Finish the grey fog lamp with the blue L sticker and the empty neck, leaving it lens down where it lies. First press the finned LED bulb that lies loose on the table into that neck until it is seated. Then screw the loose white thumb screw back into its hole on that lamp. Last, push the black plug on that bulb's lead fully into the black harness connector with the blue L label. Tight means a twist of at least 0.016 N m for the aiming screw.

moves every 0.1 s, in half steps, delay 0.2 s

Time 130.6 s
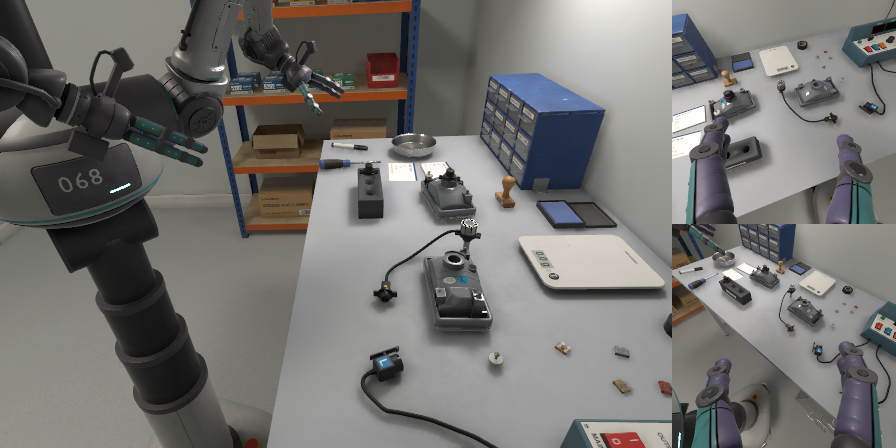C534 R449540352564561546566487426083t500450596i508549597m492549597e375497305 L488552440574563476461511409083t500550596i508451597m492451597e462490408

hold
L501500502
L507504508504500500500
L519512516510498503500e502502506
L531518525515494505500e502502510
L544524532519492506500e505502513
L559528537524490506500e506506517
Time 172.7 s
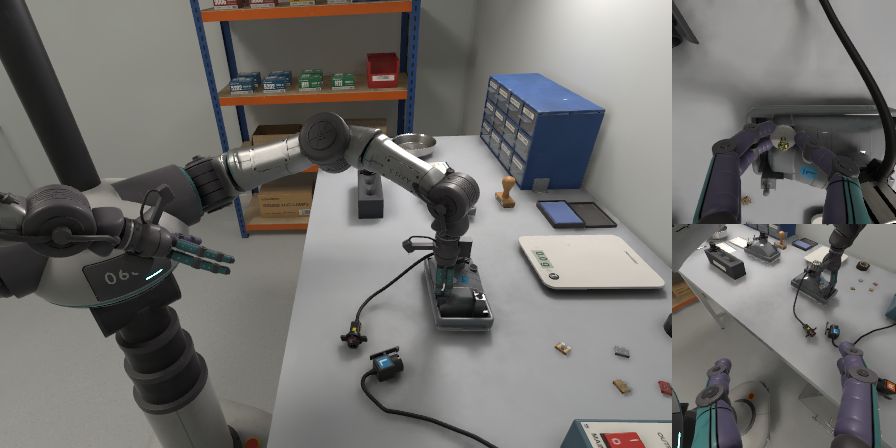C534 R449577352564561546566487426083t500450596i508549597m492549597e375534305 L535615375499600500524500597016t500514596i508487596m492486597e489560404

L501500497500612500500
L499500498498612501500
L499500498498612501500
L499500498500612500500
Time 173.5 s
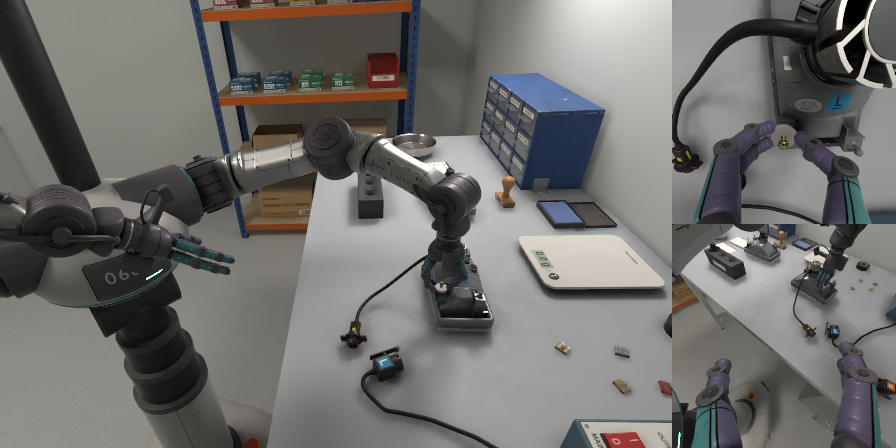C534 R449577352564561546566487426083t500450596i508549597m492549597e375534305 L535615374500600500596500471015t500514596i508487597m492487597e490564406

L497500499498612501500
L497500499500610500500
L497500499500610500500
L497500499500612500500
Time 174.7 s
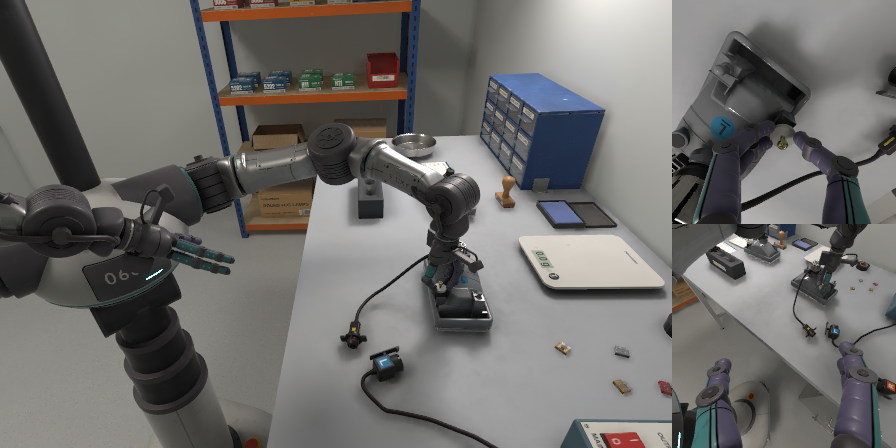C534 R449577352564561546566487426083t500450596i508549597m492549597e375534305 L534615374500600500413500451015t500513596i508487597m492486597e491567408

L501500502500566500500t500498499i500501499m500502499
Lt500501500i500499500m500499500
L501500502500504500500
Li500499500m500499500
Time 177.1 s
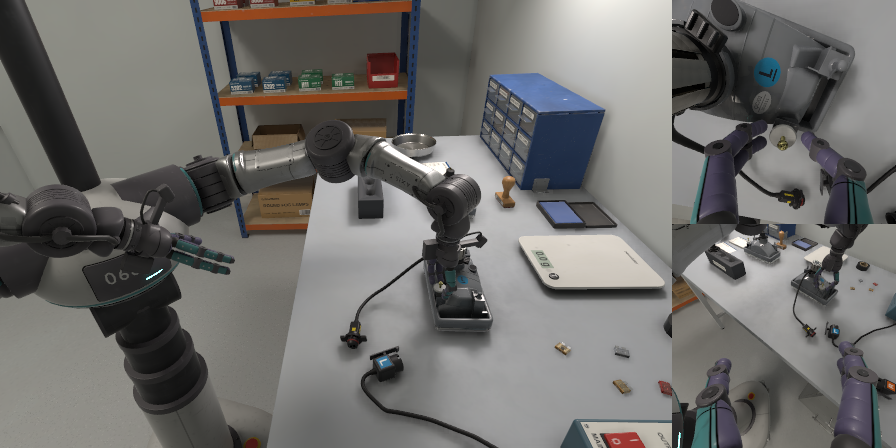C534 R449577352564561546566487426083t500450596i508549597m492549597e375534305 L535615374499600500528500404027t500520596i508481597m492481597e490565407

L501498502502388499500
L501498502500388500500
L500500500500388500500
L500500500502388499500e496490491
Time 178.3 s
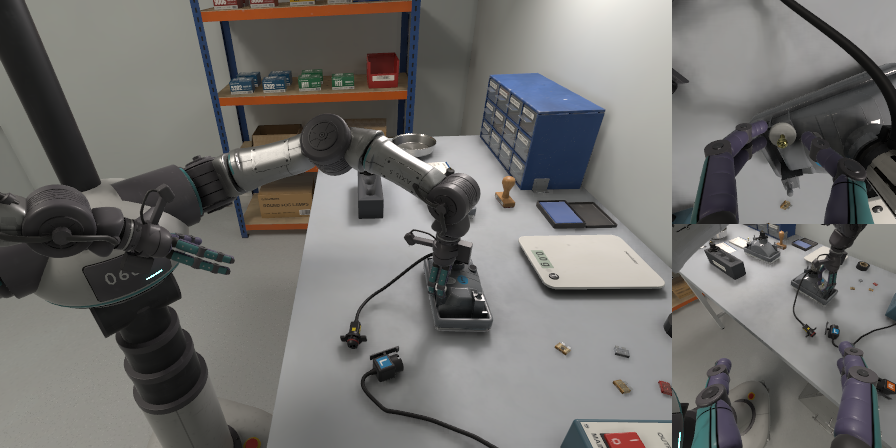C534 R449577352564561546566487426083t500450596i508549597m492549597e375534305 L535615375499600500541500591027t500520596i508481597m492481597e489561404

L498498501500388500500
L498498501500396500500e495488487
L500500500500434500500
hold
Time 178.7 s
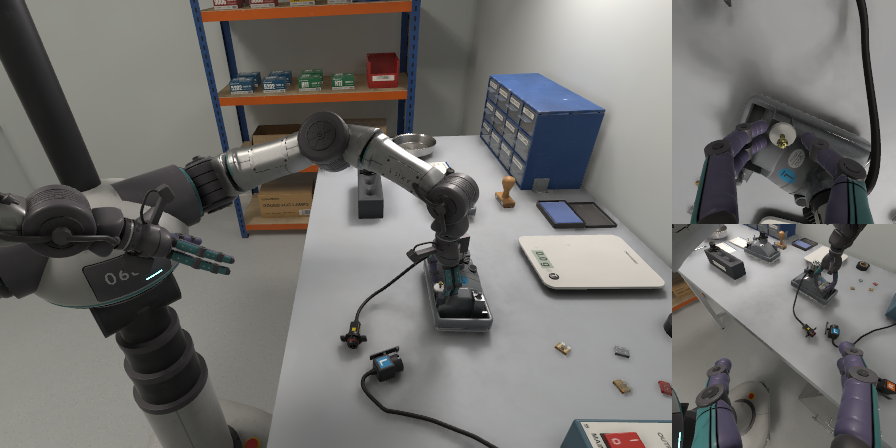C534 R449577352564561546566487426083t500450596i508549597m492549597e375534305 L535615375500600500462500592027t500520596i508481597m492481597e489559403

L500500500500496500500
hold
hold
L497500499
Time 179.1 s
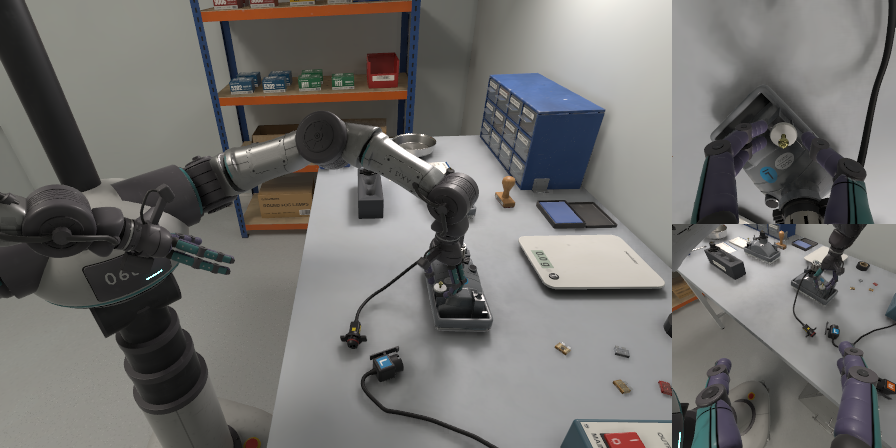C534 R449577352564561546566487426083t500450596i508549597m492549597e375535305 L535615374499600500437500577027t500520596i508481597m492481597e488558401

L496500500t500498500i500502500m500502500
Lt500495500i500505500m500505500
Li500505500m500505500
Lt500495500i500505500m500506500
Lt500495500i500505500m500506500
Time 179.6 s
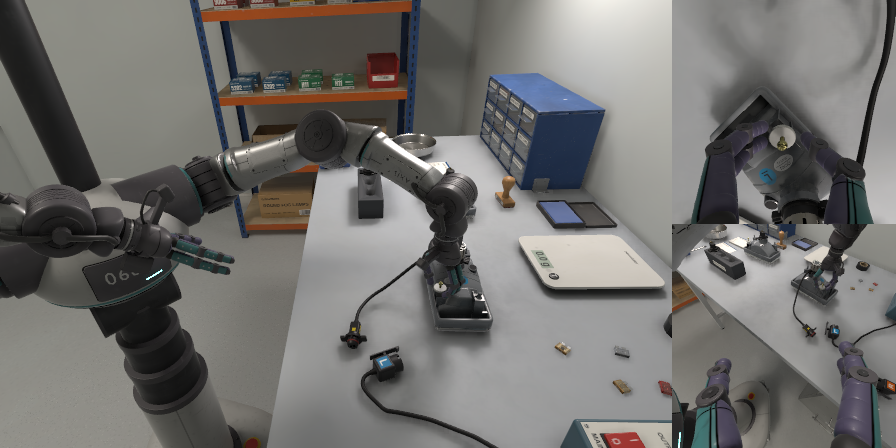C534 R449577352564561546566487426083t500450596i508549597m492549597e375535305 L534615374500600500437500577024t500518596i508483597m492483597e488558402

Lt500495500i500505500m500501500
Lt500497499i500503499m500504499
Lt500493497i500505498m500507497
L500500500500508500500t500492496i500507497m500509496
L500500500500546500500t500491497i500508498m500510497
L500500500500586500500t500491497i500507498
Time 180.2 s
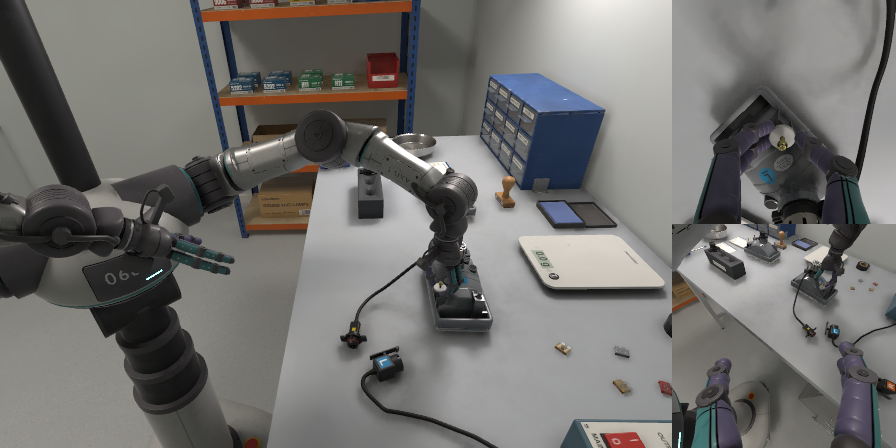C534 R449577352564561546566487426083t500450596i508549597m492549597e375535305 L534615374499600500437500577017t500514596i508487597m492485597e488558402

L500500500500606500500m500508498
L500500500498610501500
L500500500498610501500
L502500499500612500500
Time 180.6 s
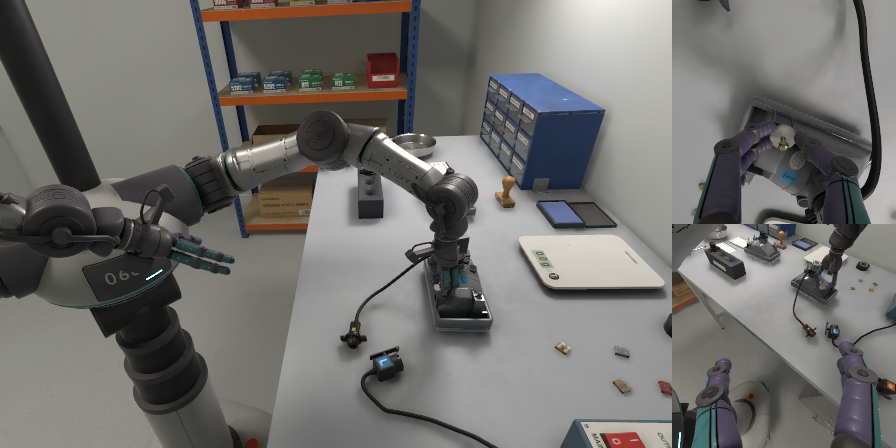C534 R449577352564561546566487426083t500450596i508549597m492549597e375535305 L534615374500600500484500599015t500514596i508488597m492486597e488559403

L502500499500612500500
L499500498500610500500
L499502498498610501500
L499502498498612501500
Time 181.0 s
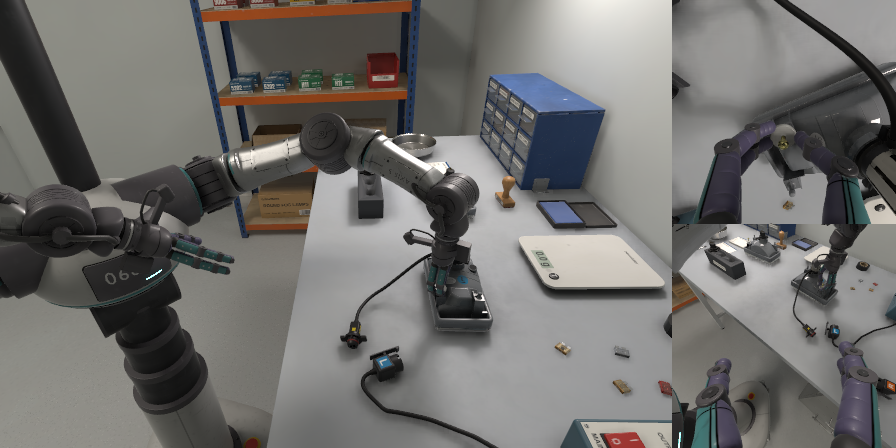C534 R449577352564561546566487426083t500450596i508549597m492549597e375535305 L534615374499600500560500580015t500514596i508488597m492487597e489561404

L499500498500612500500
L499500498500612500500
L499502498500612500500
L499502496498612501500
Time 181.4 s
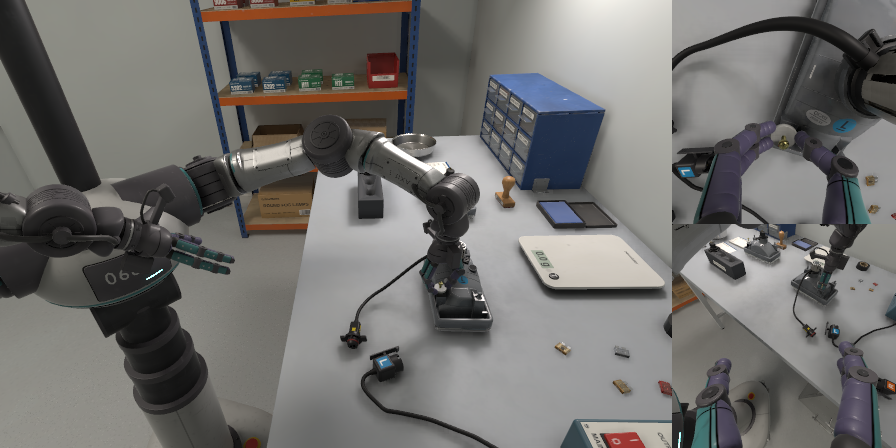C534 R449577352564561546566487426083t500450596i508549597m492549597e375535305 L535615374500600500599500511015t500514596i508488597m492487597e490563406

L499500496498610501500
L499500496500610500500
L497502499500612500500
L497502499500612500500
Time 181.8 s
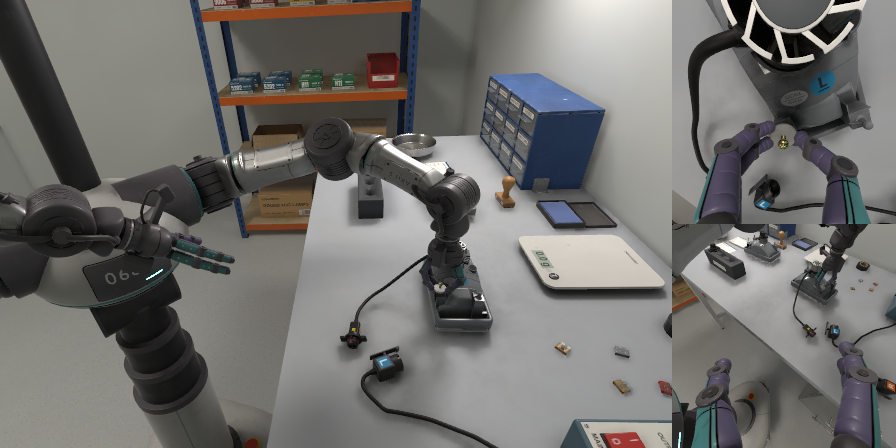C534 R449577352564561546566487426083t500450596i508549597m492549597e375535305 L535615374500600500577500436015t500514596i508488597m492487597e490564407

L497500499500612500500
L497500499501612502500
L497502499499610503500
L497502499498610501500
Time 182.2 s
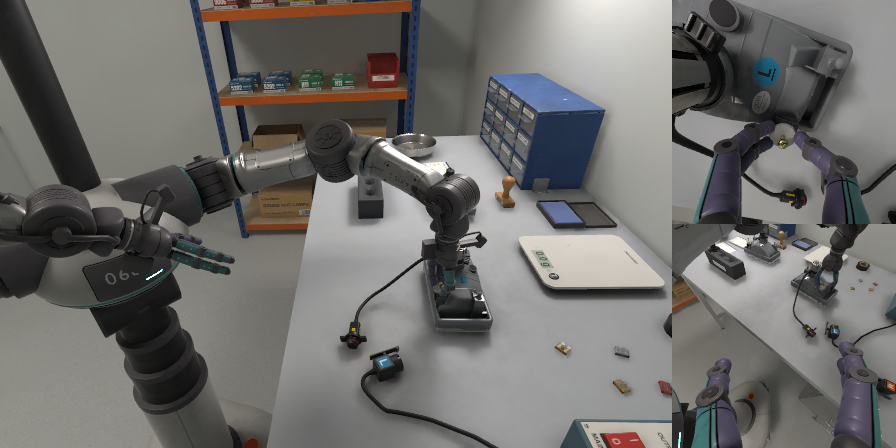C534 R449577352564561546566487426083t500450596i508549597m492549597e375535305 L535615374500600500506500400015t500513596i508487597m492487597e491565407

L498500501498612501500
L498500501500612500500
L498502501500612500500
L498500501500612500500
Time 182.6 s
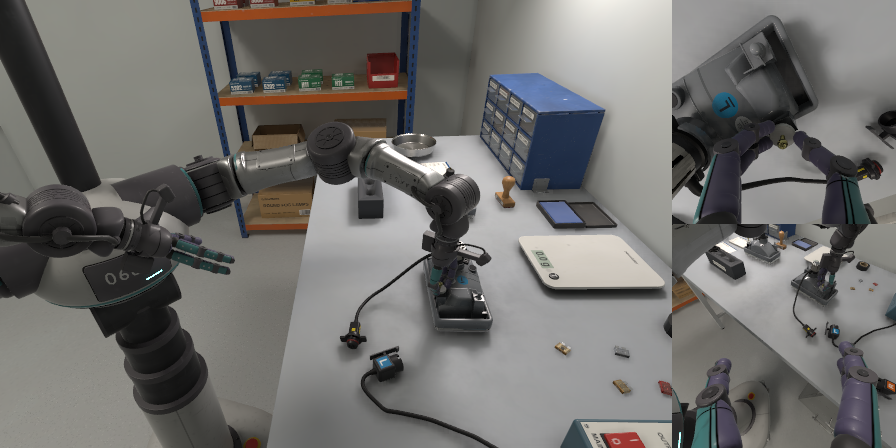C534 R449577352564561546566487426083t500450596i508549597m492549597e375535305 L534615374499600500431499427015t500513596i508487597m492486597e491567408

L498500501500610500500
L499502503498602501500t500494498i500506498m500506498
L499502503498566501500t500498499i500502499m500502499
L500500500500526500500t500501500i500499500m500499500
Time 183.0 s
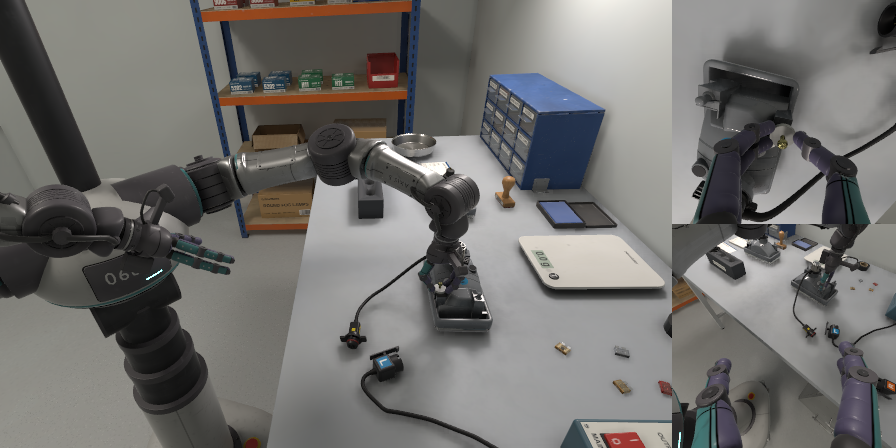C534 R449577352564561546566487426083t500450596i508549597m492549597e375535305 L534615374500600500401500490015t500513596i508487597m492486597e491567409

L500500500
Lt500501500i500499500m500499500
Lt500501500i500499500m500499500
Lt500503500i500497500m500497500
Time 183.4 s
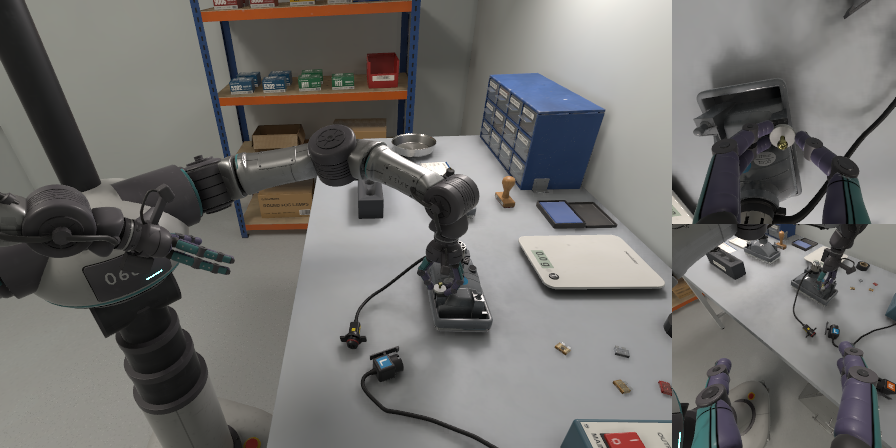C534 R449577352564561546566487426083t500450596i508549597m492549597e375535305 L534615374500600500404500529018t500515596i508486597m492485597e491568409

Lt500505500i500495500m500496500
Lt500504500m500497500
Lt500502500i500498500
L500500500500494500500
L500500500500456500500
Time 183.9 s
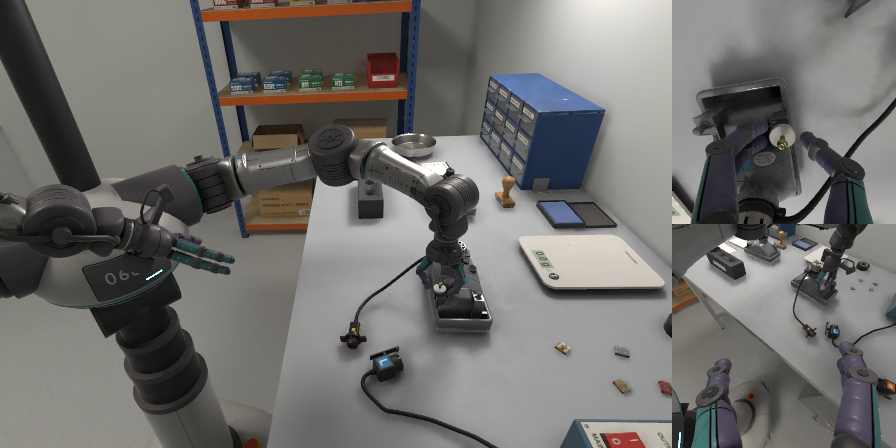C534 R449577352564561546566487426083t500450596i508549597m492549597e375535305 L534615374500600500404500529027t500519596i508481597m492481597e491568409

L500498500500416500500
L499498498500396500500
L499500498500392500500
L500500500502390499500
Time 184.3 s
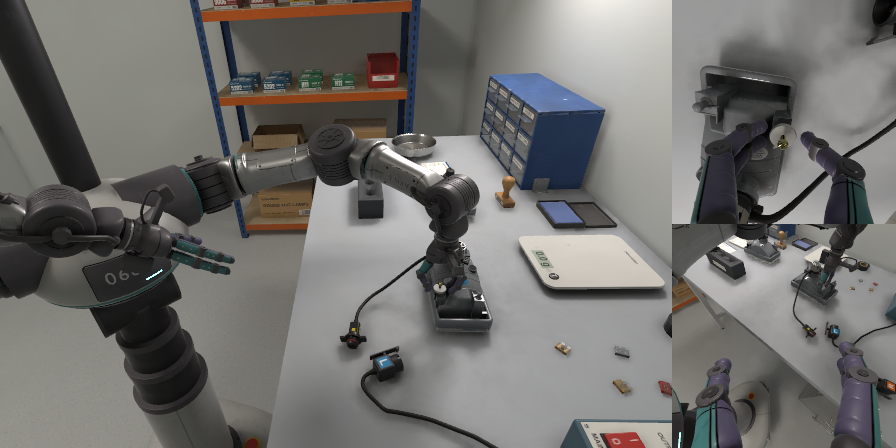C534 R449577352564561546566487426083t500450596i508549597m492549597e375535305 L534615374500600500401500489027t500519596i508481597m492481597e491568409

L500498500502390499500
L500498500500390500500e498488494
L500500500500390500500
L500500500500392500500
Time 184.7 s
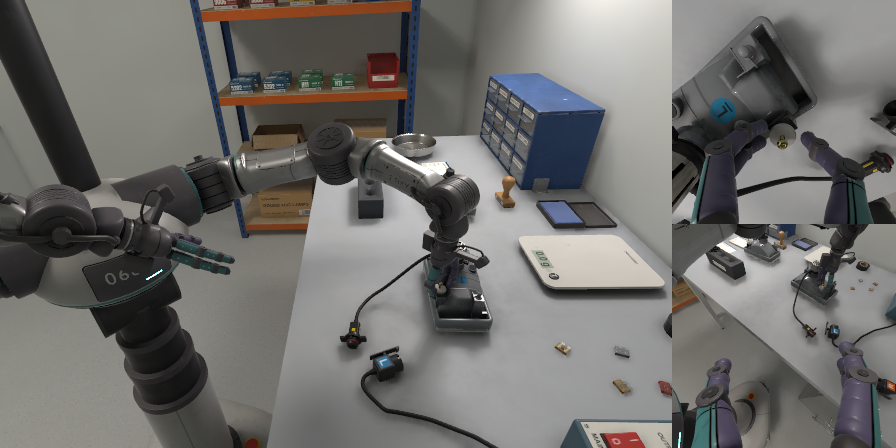C534 R449577352564561546566487426083t500450596i508549597m492549597e375535305 L534615374499600500439500421027t500519596i508481597m492481597e491567408

L500500500500392500500
L500500500502390499500
L500498500502390499500
L500498500502392499500
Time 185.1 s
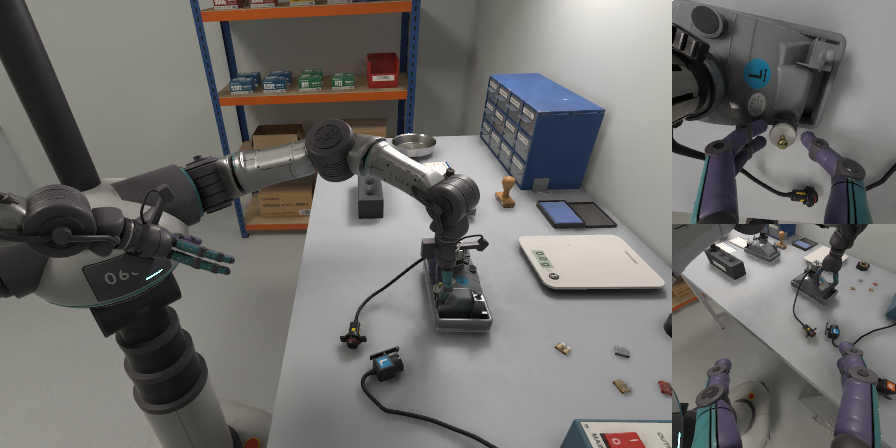C534 R449577352564561546566487426083t500450596i508549597m492549597e375534305 L534615374499600500514500401027t500519596i508481597m492481597e490565407

L500500500500392500500
L501500502500390500500
L501500502500390500500
L500498500500392500500
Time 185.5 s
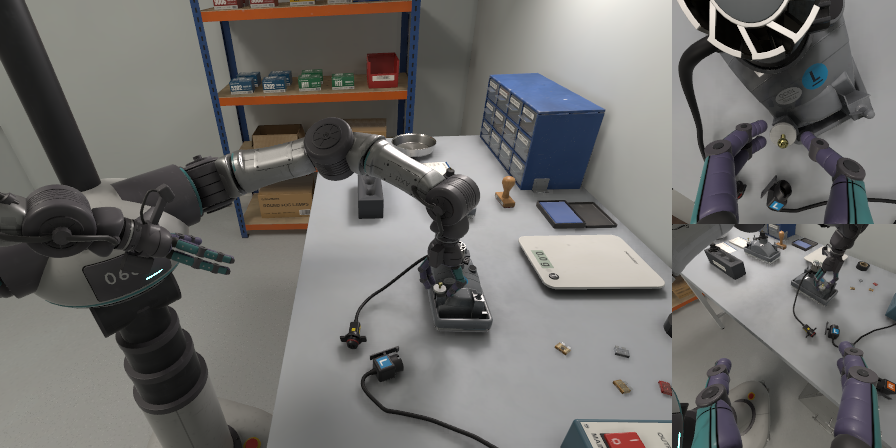C534 R449577352564561546566487426083t500450596i508549597m492549597e375534305 L534615374499600500574501433027t500519596i508481597m492481597e490564406

L500498500502392499500
L501500502502390499500
L499500503500390500500
L498500501500390500500
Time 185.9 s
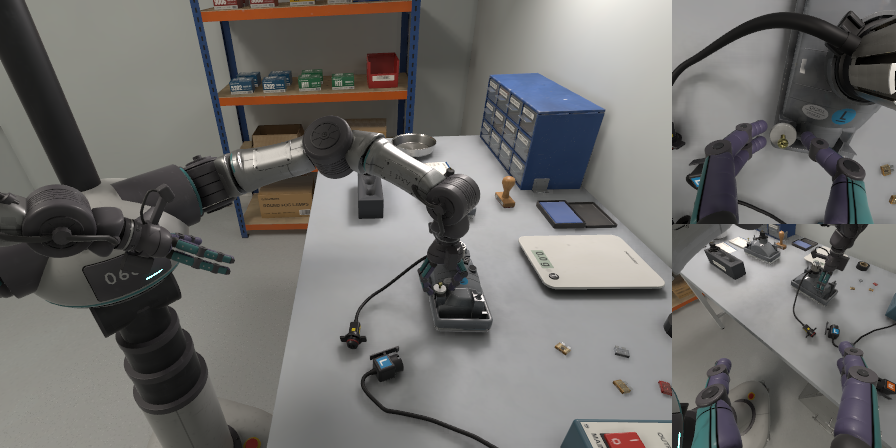C534 R449577352564561546566487426083t500450596i508549597m492549597e375534305 L535615374500600500599500516027t500519596i508481597m492481597e490563406

L498500501500392500500
L498498501500392500500
L498498501500398500500
L500500500500434500500
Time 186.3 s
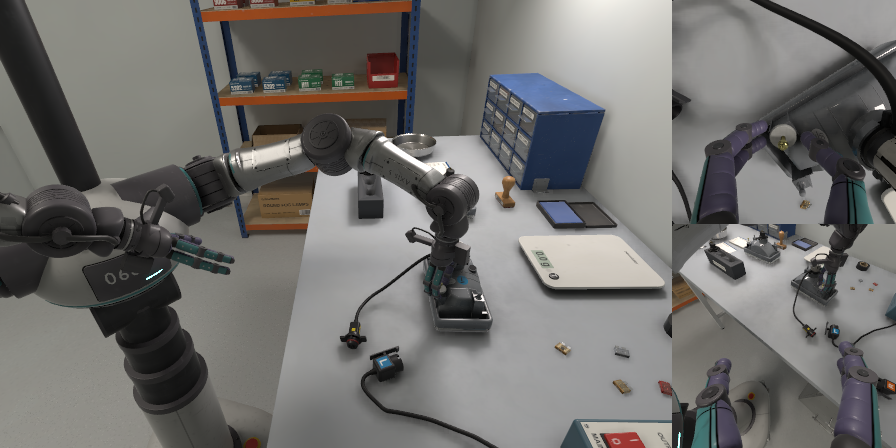C534 R449577352564561546566487426083t500450596i508549597m492549597e375534305 L534615374500600500557500582027t500519596i508481597m492481597e489562405

hold
L500498500500496500500
hold
hold
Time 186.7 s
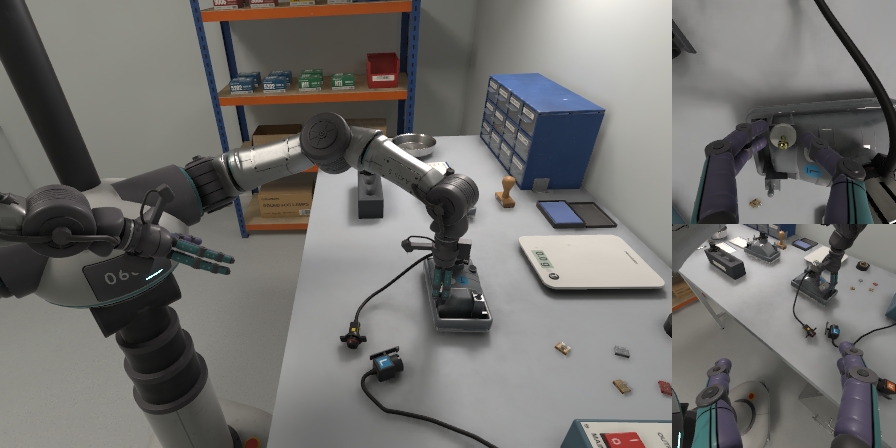C534 R449577352564561546566487426083t500450596i508549597m492549597e375534305 L534615374500600500522500598027t500519596i508481597m492481597e489561405

L498500501
L496502501t500498500i500502500m500503500e497492497
Lt500495500i500506500m500506500e499494496
Lt500495500
Lt500495500i500506500m500506500
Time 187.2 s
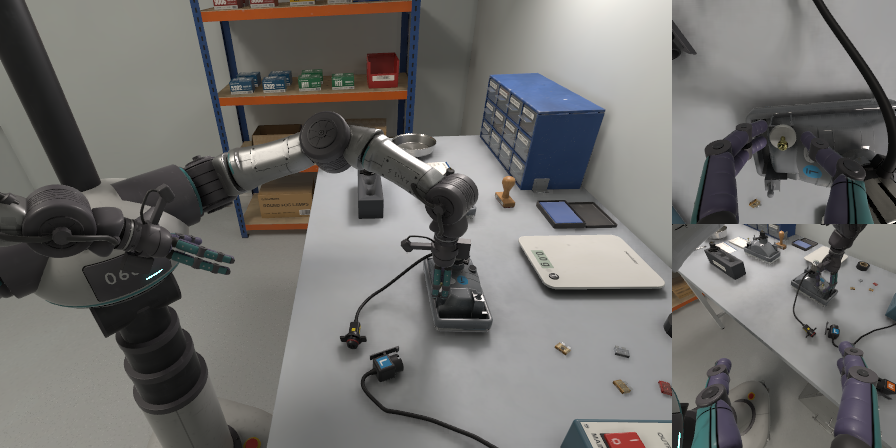C534 R449577352564561546566487426083t500450596i508549597m492549597e375534305 L534615374500600500522500598026t500519596i508481597m492481597e489560404

Lt500495500i500506500
Lt500500499i500506499m500501499
Lt500496499i500503499m500504499
Lt500492497i500505498m500508497
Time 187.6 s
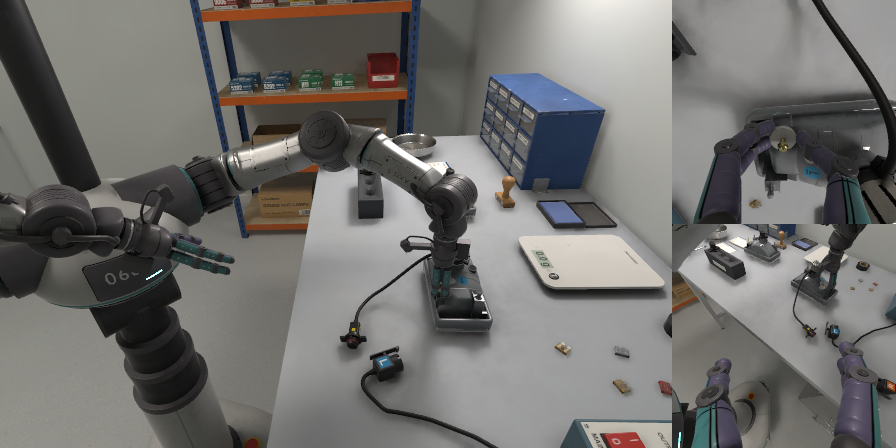C534 R449577352564561546566487426083t500450596i508549597m492549597e375534305 L534615374500600500522500598017t500515597i508487597m492485598e489560404

L501498502500506500500i500504498m500507498
L500498500500544500500
L500500500500584500500i500505498m500507498
L500500500500604500500
L500498500500606500500
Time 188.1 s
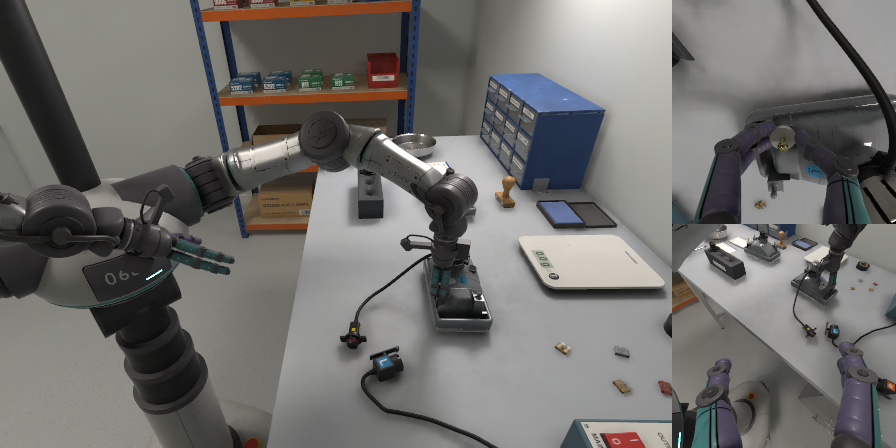C534 R449577352564561546566487426083t500450596i508549597m492549597e375534305 L534615374500600500534500594016t500514596i508488597m492486597e489560404

L499498498500606500500
L499500498498608501500
L499500498498608501500t500492497i500505498m500507498
L499498498500600500500
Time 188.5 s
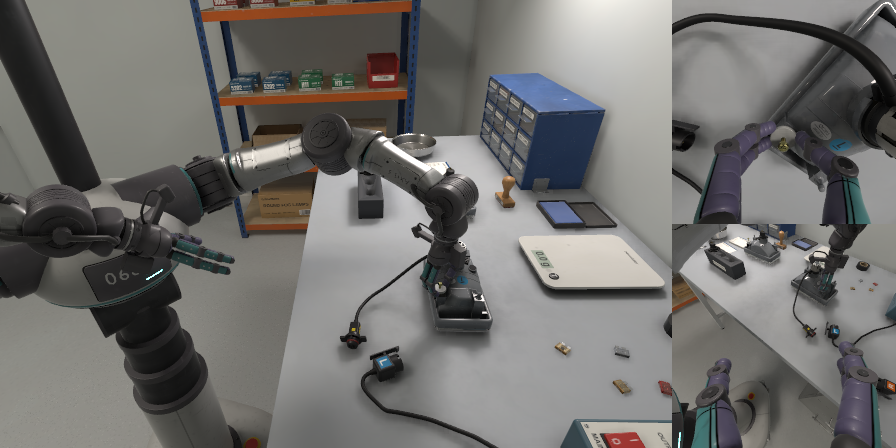C534 R449577352564561546566487426083t500450596i508549597m492549597e375534305 L534615375500600500585500553016t500514596i508488597m492486597e490562406

L499498498500564500500t500491497i500506498
L500498500500526500500
Lt500491497i500507498m500507498
hold
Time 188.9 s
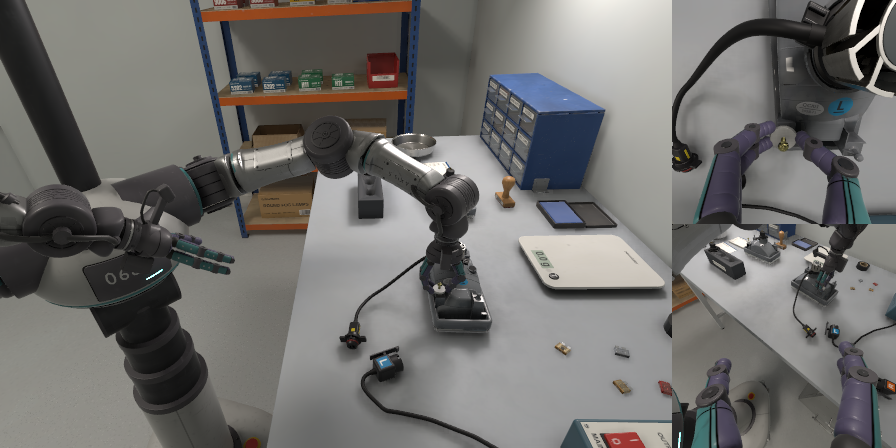C534 R449577352564561546566487426083t500450596i508549597m492549597e375534305 L534615374499600500598501480016t500514596i508488597m492487597e490563406

Lm500508497
hold
L497500499500516500500
L497500499500546500500
L500498500500552500500
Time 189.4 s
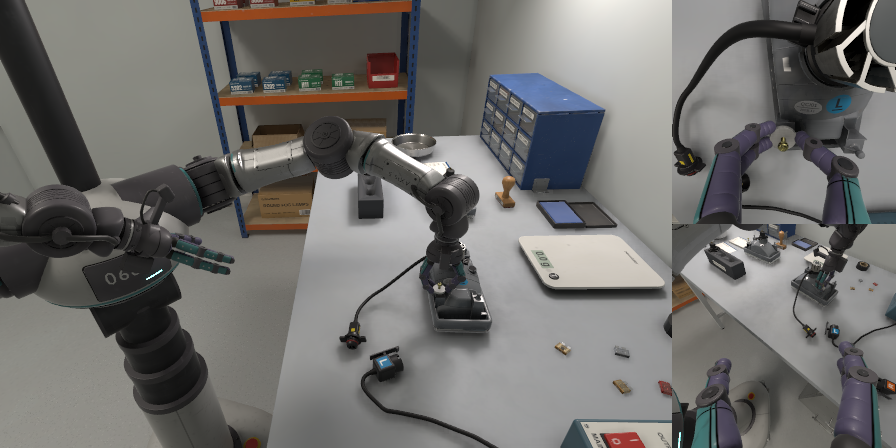C534 R449577352564561546566487426083t500450596i508549597m492549597e375534305 L534615374499600500598501478016t500514596i508488597m492487597e490563406

L500498500500530500500
hold
hold
L500500500500532500500i500508497m500506498
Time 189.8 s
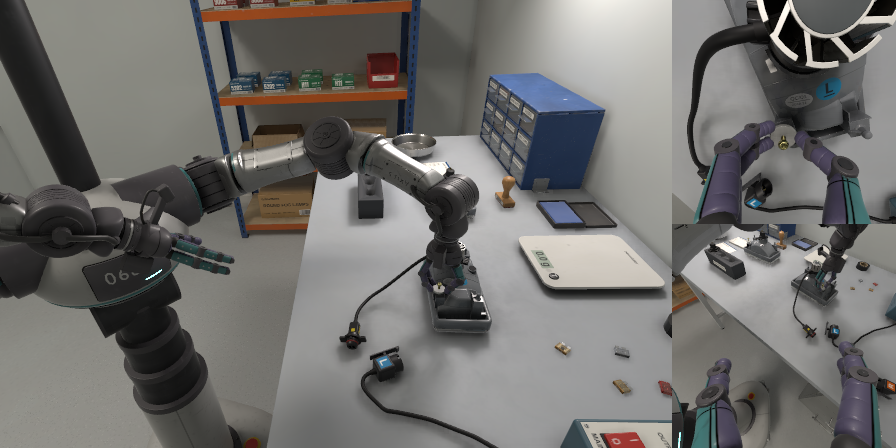C534 R449577352564561546566487426083t500450596i508549597m492549597e375534305 L534615374500600500588500452015t500514596i508487597m492487597e490564407

L500502500500558500500
L501502502500544500500
hold
Lt500493497i500507497m500504499
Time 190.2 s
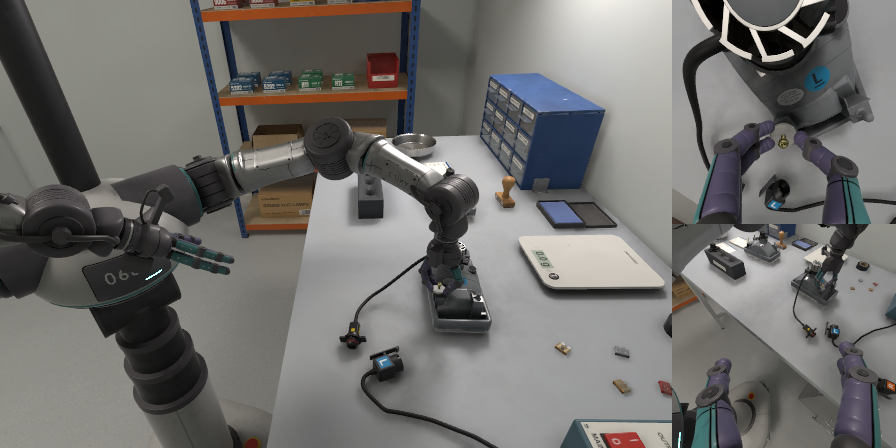C534 R449577352564561546566487426083t500450596i508549597m492549597e375534305 L534615374500600500576500435015t500514596i508487597m492488597e490564407

hold
L500502500500506500500
L500502500500532500500
L498502501500554500500
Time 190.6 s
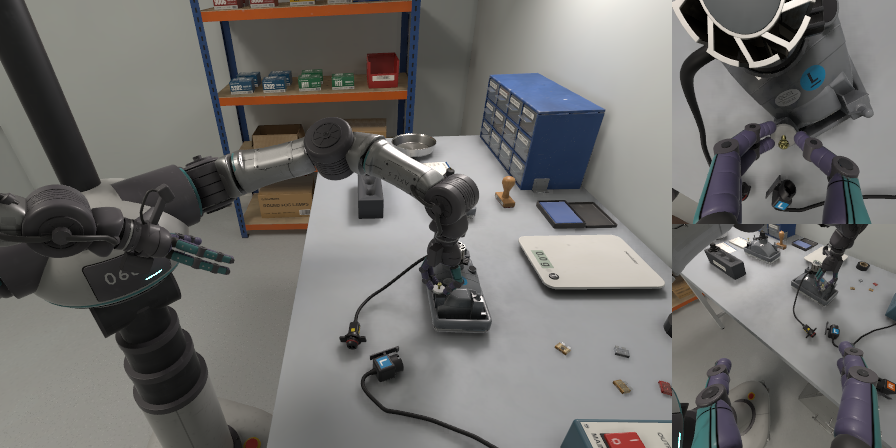C534 R449577352564561546566487426083t500450596i508549597m492549597e375534305 L534615374500600500571500429014t500514596i508488596m492488597e490564407

L498502501500542500500
hold
hold
hold
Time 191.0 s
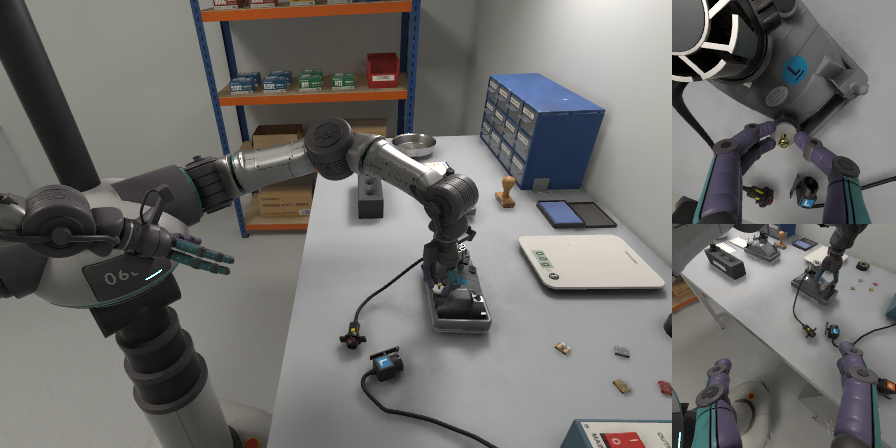C534 R449577352564561546566487426083t500450596i508549597m492549597e375534305 L534615374500600500549500413014t500514595i508488596m492489596e490564408

L501502502500530500500
L501502502500556500500t500493498m500502500
L501502502501544502500
L501502502501518502500
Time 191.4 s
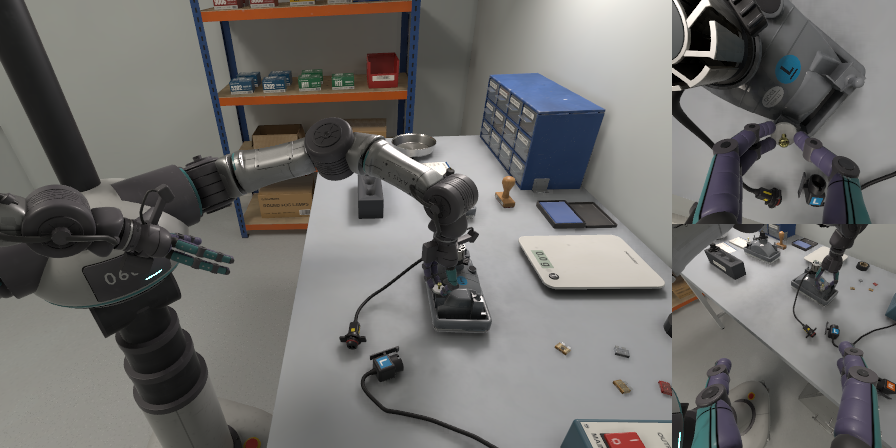C534 R449577352564561546566487426083t500450596i508549597m492549597e375534305 L534615374500600500542500409014t500514595i508488596m492489596e490565408

L500504500
hold
L501504502500504500500
L501504502500530500500
